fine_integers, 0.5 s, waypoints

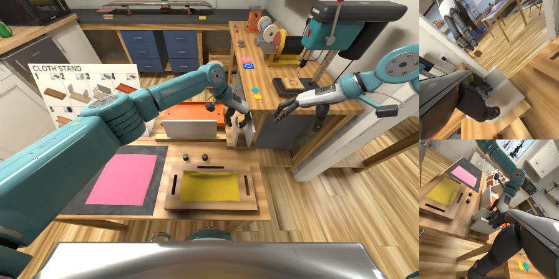R 454 -278 192, 0 0 -100, 42 91 0, 96, tips 15 -12 123, 24 106 124, 7 107 126. L 533 -106 102, 0 0 -100, 0 100 0, 27, tips 15 -26 124, 24 -68 125, 6 -68 125. Base. Head 0 53. Camera 140 0 520, 60 0 -80, 0 -100 0
45372,-27774,19204,-6794,-30646,-1,9600,1495,-1225,12272,2392,10583,12425,653,10663,12558,53326,-10602,10191,56,-31371,-17,2688,1509,-2613,12418,2356,-6761,12527,627,-6840,12522,0,0,0,16,9261

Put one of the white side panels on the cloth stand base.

45377,-27788,19179,-6792,-30643,-1,9600,1502,-1238,12267,2422,10543,12377,659,10686,12555,53314,-10603,9889,66,-31373,-19,1779,1516,-3078,12450,2356,-6335,12507,678,-6267,12503,-13,1,0,24,9255
